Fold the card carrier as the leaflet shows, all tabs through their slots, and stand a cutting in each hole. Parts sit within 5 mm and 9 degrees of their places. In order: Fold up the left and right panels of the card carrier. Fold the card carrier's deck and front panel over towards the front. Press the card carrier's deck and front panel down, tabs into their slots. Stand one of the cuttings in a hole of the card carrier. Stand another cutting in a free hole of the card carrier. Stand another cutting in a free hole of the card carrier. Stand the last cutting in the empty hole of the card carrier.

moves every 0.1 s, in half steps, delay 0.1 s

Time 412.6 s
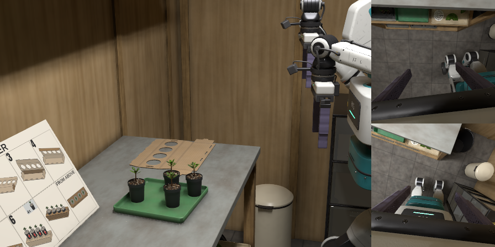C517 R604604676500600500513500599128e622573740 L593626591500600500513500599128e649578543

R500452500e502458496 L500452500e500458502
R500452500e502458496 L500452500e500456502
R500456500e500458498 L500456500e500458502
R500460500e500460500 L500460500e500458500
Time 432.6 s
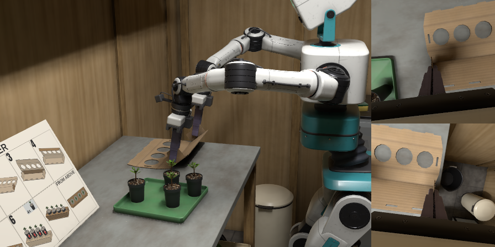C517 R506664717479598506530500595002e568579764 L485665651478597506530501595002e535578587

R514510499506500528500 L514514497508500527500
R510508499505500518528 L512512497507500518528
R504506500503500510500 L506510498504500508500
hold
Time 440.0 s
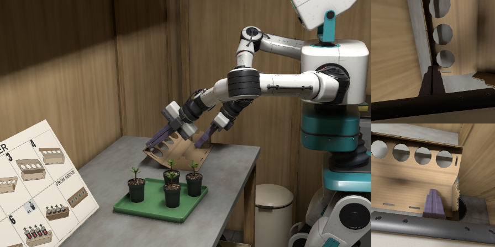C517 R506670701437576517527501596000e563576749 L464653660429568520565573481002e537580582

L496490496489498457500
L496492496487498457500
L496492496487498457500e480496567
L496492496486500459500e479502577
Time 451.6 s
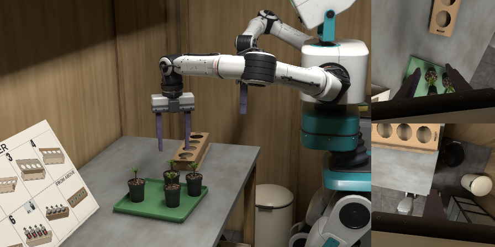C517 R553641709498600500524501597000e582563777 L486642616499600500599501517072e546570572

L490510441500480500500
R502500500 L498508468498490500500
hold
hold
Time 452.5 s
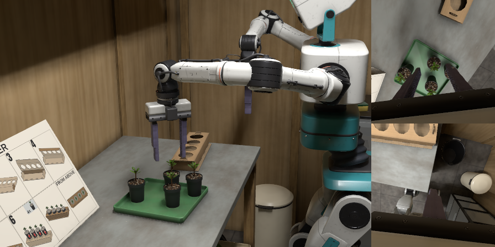C517 R557641710500600500524500597000e584563779 L484644605499600500595501530072e549573566

R500500500 L506554506
L504558506
L504552504
L502540502
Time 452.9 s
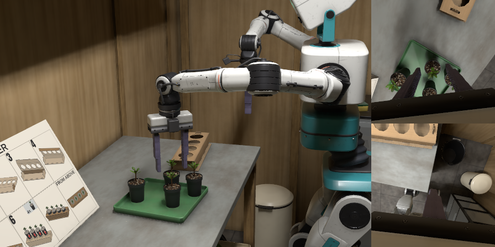C517 R557641710500600500524500597000e584563779 L485655606500600500595500530072e548576566

L500522500
hold
hold
L500498500500500500478
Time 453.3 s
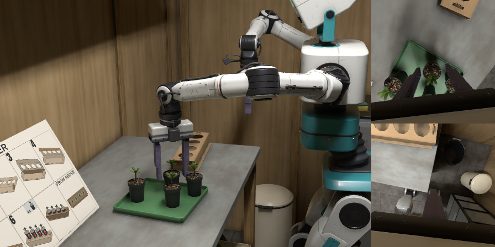C517 R557641710500600500524500597000e584563779 L485661606499600500595501530072e547578566

hold
hold
hold
hold
L500500500500500500497
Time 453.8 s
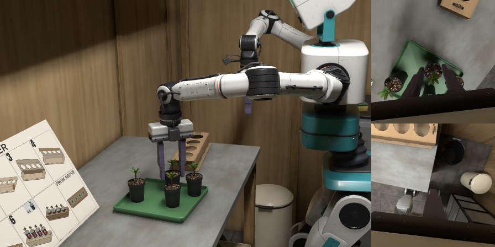C517 R557641710500600500524500597000e584563779 L485660606499600500595500530051e547578566

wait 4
L498478500
L496450504
L501420518
L508406537
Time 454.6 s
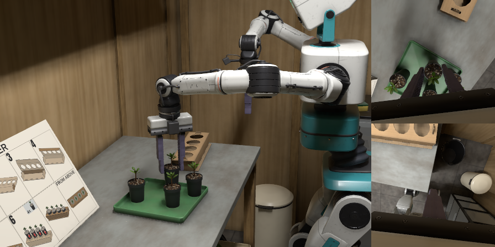C517 R557641710500600500524500597000e584563779 L485653607499600500595500530051e548576566

L512432573
L515472607e471474550
L521496619e466476560
L523498622e468480564
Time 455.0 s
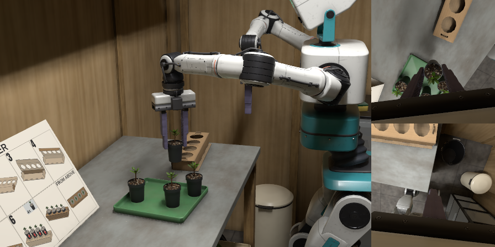C517 R556641710500600500524500597000e584563779 L488641625499600500595501530051e545570573

L525502622e468484570
L525504622e469488576
L522502624e471490584
L522498628e477492589
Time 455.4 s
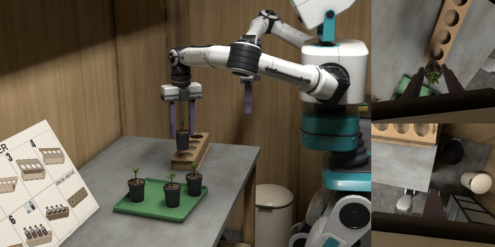C517 R557641710500600500524500597000e584563779 L494642652500600499595501530051e538566589

L524498624e480496595
L525502620e486500595
L525502618e492502596
L527504616e498506598
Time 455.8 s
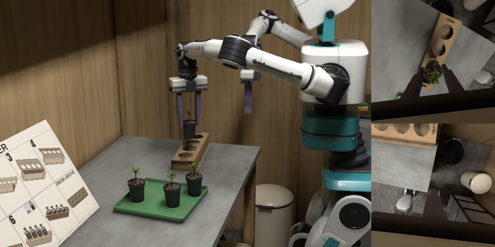C517 R557641710500600500524500597000e584563779 L500641680500600499595501530051e534565611

L525504612e504512596
L520506599e508516591
L514522567e506518561
L506534532
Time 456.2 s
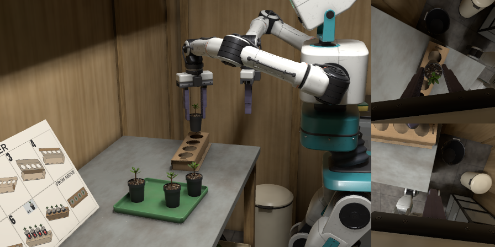C517 R557641710500600500524500597000e584563779 L506643703500600499595500530051e535568633

L501524510
hold
hold
hold
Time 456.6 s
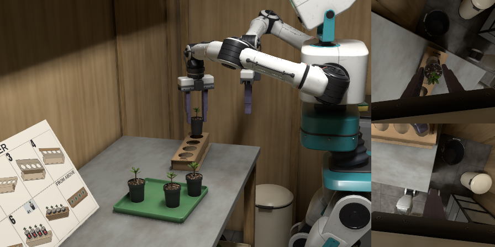C517 R557641710500600500524500597000e584563779 L507647705500600500595500530051e536570636

L498520500
L498538502
L500546502
L500544502
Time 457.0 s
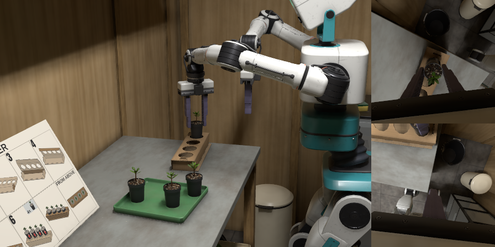C517 R557641710500600500524500597000e584563779 L507653706500600500595500530051e535573637

L500538502
L500528502500500500515e500510502
L500514500e500502502
Le500498500
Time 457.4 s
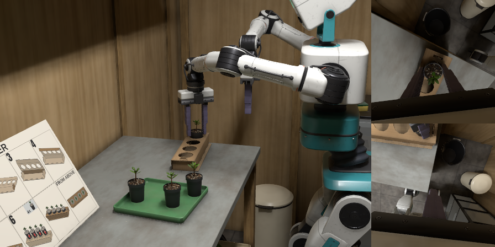C517 R557641710500600500524500597000e584563779 L507660706500600500595500530051e534577638

L500500500
hold
hold
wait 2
L500478500
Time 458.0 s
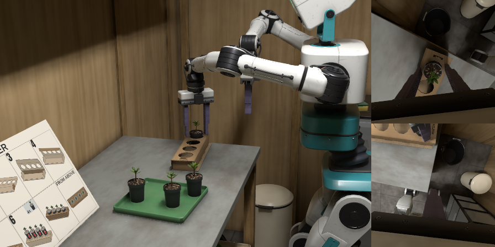C517 R557641710500600500524500597000e584563779 L507661706499600500595501530066e534577638

L498450496
L499422484500498500500
L500408464500498500506e506448462
L499436424500496500500e503450424
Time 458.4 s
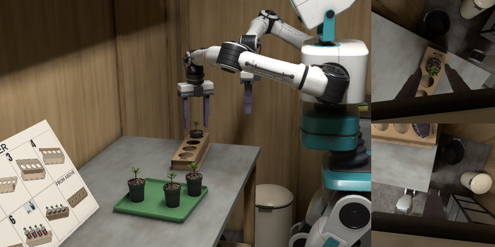C517 R557641710500600500524500597000e584563779 L507650704499600500595501530066e535572635

L501476388500494498500e497468390
L500496374500494498500e501480380
L498502372500494498500e509490382
L500502372498494498500e517498387
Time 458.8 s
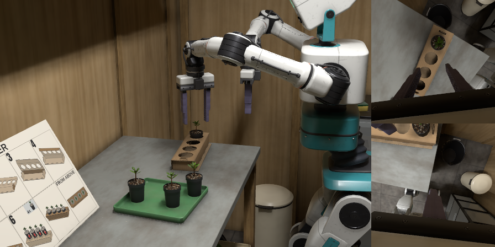C517 R556641710500600500524500597000e584563779 L506642683499600501594501534072e535563613

L500502372498494498500e525502389
L498502372498494500500e533506394
L498504372498494500500e538512398
L498502372498494498500e544518403
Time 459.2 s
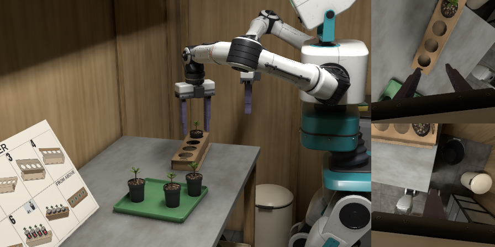C517 R557641710500600500524500597000e584563779 L505642654499600501592501538072e540563588

L498500370498494498500e550520409
L496502372498494500500e553524417
L496504374498494500500e553530427
L500504378498494498500e554532435
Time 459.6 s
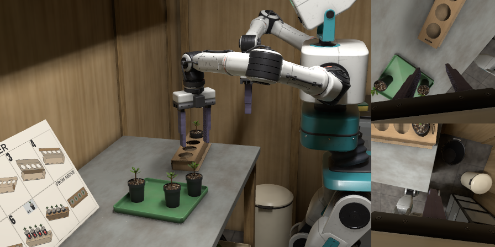C517 R557641710500600500524500597000e584563779 L504642626499600501591500542072e550568566

L501504386e551532445
L501508414498496500500e536528462
L501512446e521516479
L500508474
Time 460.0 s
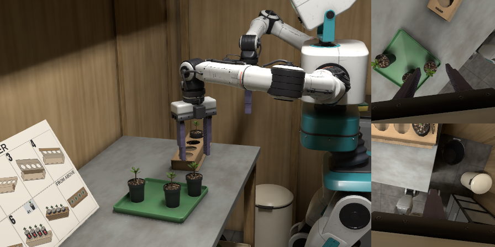C517 R557641710500600500524500597000e584563779 L503643602500600501589500546072e561576553

hold
hold
hold
L496520500
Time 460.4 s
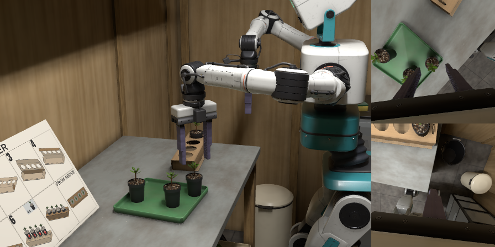C517 R557641710500600500524500597000e584563779 L503644599500600500589500546072e563576552

L494540502e490522501
L494552502e490524501
L496554502
L498548502
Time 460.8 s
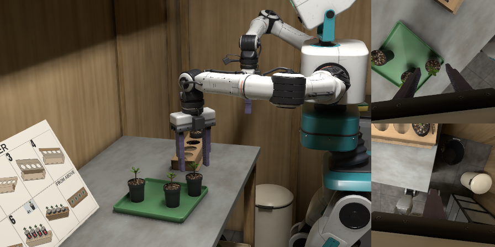C517 R556641710500600500524500597000e584563779 L502652599500600500589500546072e561580552

L500538500500500500500
L498522498
hold
hold
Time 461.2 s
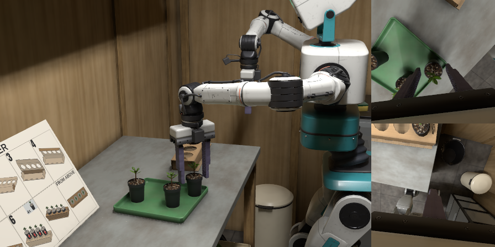C517 R557641710500600500524500597000e584563779 L502660599500600500589500546072e560582553

L502500502500500500478
hold
L500500500
hold
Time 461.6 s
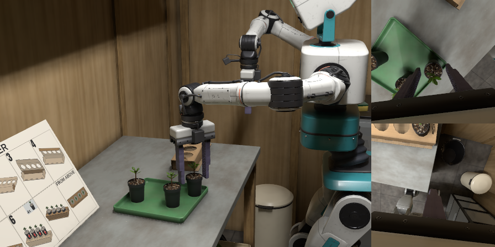C517 R557641710500600500524500597000e584563779 L502660599500600500589500546072e560582553

hold
L500500500500500500497
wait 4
L498474500
L498446504
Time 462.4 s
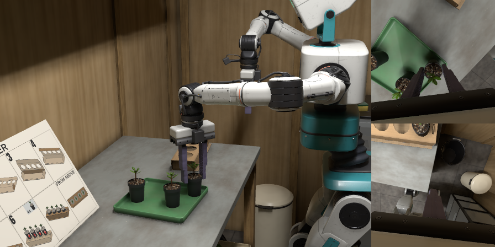C517 R557641710500600500524500597000e584563779 L502660599500600500589500546051e560582553

L499418520
L497410542e485460521
L497438578e465456540
L499478610e448464557
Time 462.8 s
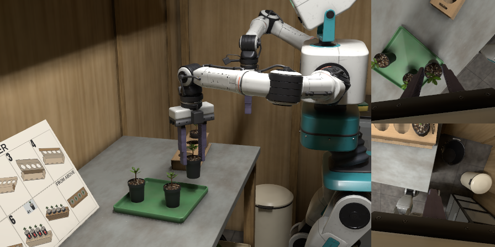C517 R557641710500600500524500597000e584563779 L502644604500600500589500546051e559576555

L500500626e442468571
L500502630e441472579
L500500630e445476585
L500500628e450480591
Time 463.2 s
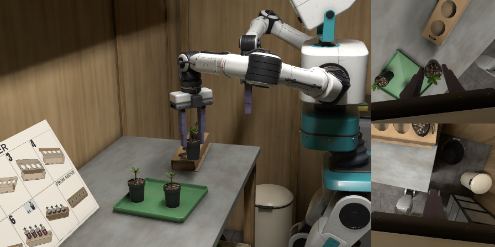C517 R556641710500600500524500597000e584563779 L502641630500600499589500546051e547569571

L500502626e456486595
L502504626e462492600
L500502628e467496606
L498500628e475498611
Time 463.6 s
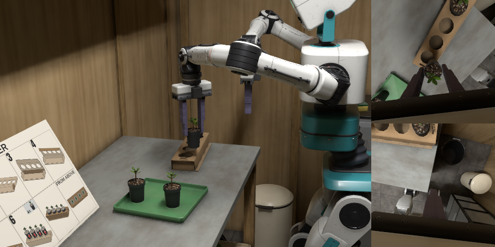C517 R557641710500600500524500597000e584563779 L503642659501600499589500546051e537565593

L496502622
L495508610
L494524570
L494536532
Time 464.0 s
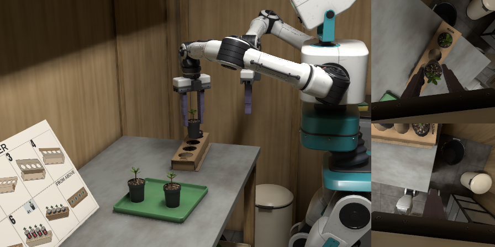C517 R557641710500600500524500597000e584563779 L503643686501600499589500546051e533567618

L496526508
hold
hold
hold
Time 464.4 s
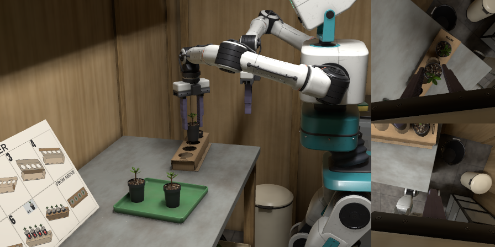C517 R557641710500600500524500597000e584563779 L503648690500600500589500546051e533570622

L500518498
L502538498500500502500e496510500
L500548498e496514502
L498546502e496518506
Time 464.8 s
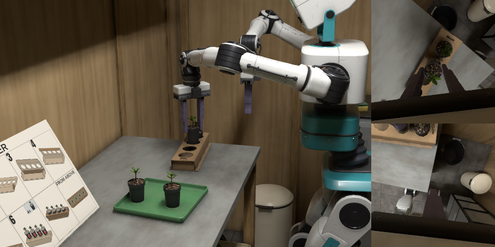C517 R557641710500600500524500597000e584563779 L503652690500600500589500546051e532572622

L498538502
L498526500500500500515
L498512500
hold
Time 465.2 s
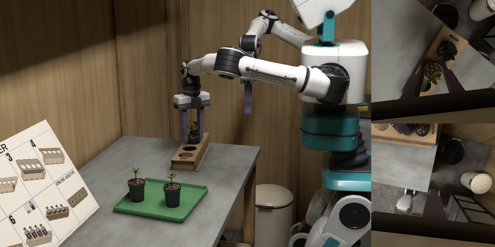C517 R557641710500600500524500597000e584563779 L503660690499600500589501546051e531575622

hold
hold
L500500500
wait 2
L500474500
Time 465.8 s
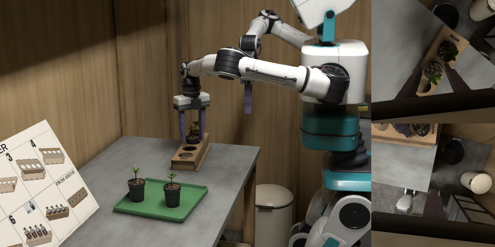C517 R557641710500600500524500597000e584563779 L502661690499600500589501546066e531576623

L500446498
L497420486500494500500
L490410465500488500506e514452467
L472438430502476502500e512462443
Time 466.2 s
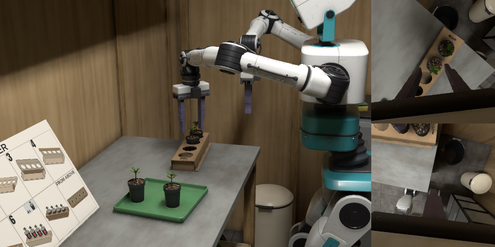C517 R557641710500600500524500597000e584563779 L502647688499600500587501549066e532571620

L454474399502464504500e509484420
L447496385502460502500e509498416
L449500385502458502500e513502419
L451500385502458504500e517502425
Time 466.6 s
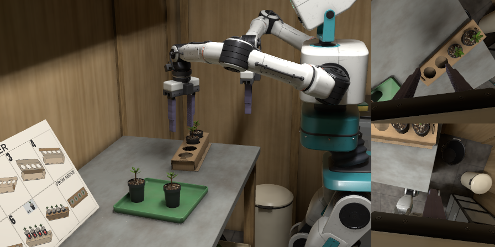C517 R556641710500600500524500597000e584563779 L491642665497600501571501570072e534566604

L451498385500460504500e518504433
L451500383500458504500e518508441
L449504383500458504500e517510447
L451500385502460504500e517510453
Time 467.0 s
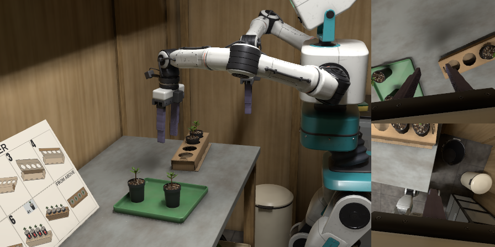C517 R557641710500600500524500597000e584563779 L480642640493600501545502589072e538567589

L453498383502460504500e517510459
L453498383502458504500e516512465
L455498383500458504500e514512473
L455498385500460504500e505512484
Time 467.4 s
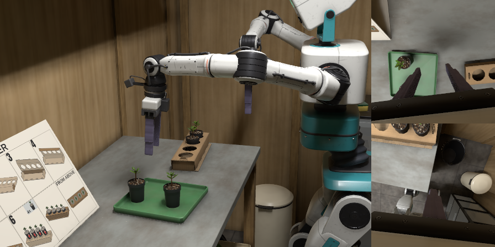C517 R557641710500600500524500597000e584563779 L468641614490600501514501599072e541570579

L454498393500464504500e498514496
L465504422500472504500e494514502
L477510452500482504500e496510502
L489506477498492502500
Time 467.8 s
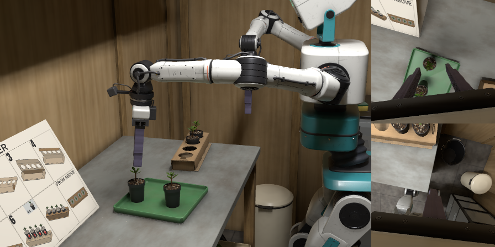C517 R557641710500600500524500597000e584563779 L460642593488599499489500599072e541573577

hold
hold
hold
L498522500
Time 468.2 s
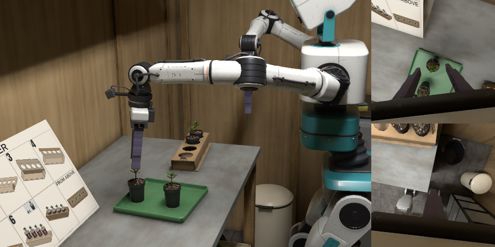C517 R557641710500600500524500597000e584563779 L459642592488599498487501599072e541573578

L498546498
L496560496502500500500
L494562496
L498554498
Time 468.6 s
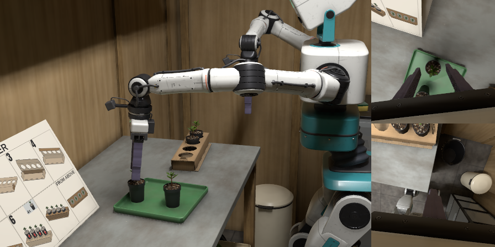C517 R557641710500600500524500597000e584563779 L458652591488599499487500599072e540577577

L502542500
L502522500
L500506500
hold
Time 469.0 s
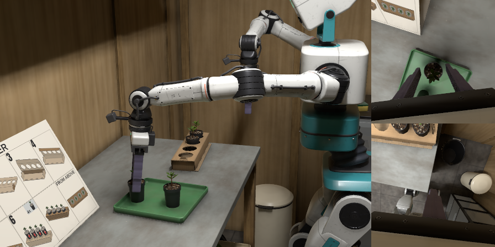C517 R557641710500600500524500597000e584563779 L458660591488599499487500599072e539581577

L500500500500500500477
hold
hold
hold
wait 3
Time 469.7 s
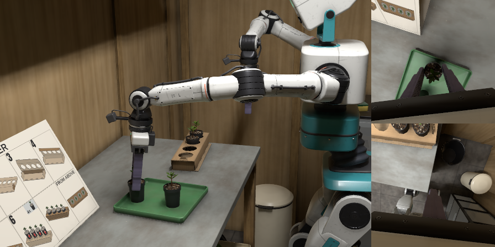C517 R557641710500600500524500597000e584563779 L458660591488599499487500599051e539582577

hold
L500472500
L502444502e504470502
L509418517500496500500
L520412539500492500500
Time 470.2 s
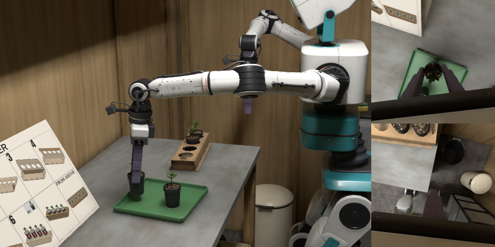C517 R556641710500600500524500597000e584563779 L459652592488599498487500599051e540578577

L536444572500486500500
L546482599500482500500
L551498613500480500500
L553498617500478498500
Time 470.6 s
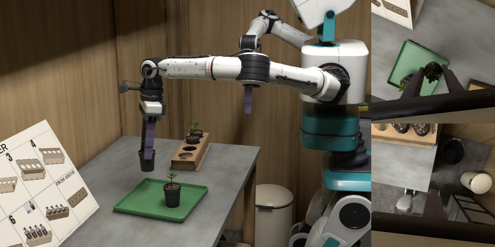C517 R557641710500600500524500597000e584563779 L467642609487599497475500597051e543571576

L555498618500478498500
L557502618502480498500
L557504618502480498500
L555502620502478500500e482478563
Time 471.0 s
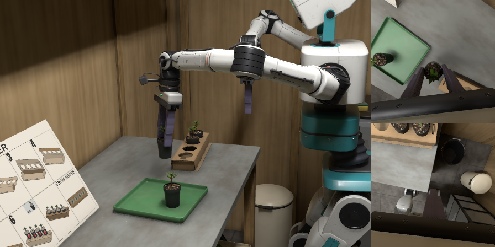C517 R557641710500600500524500597000e584563779 L480642635488599495460500592051e540567583

L553500619502478500500e483474573
L553498615502480498500e483482577
L551500611502480498500e487486577
L548508599500482500500
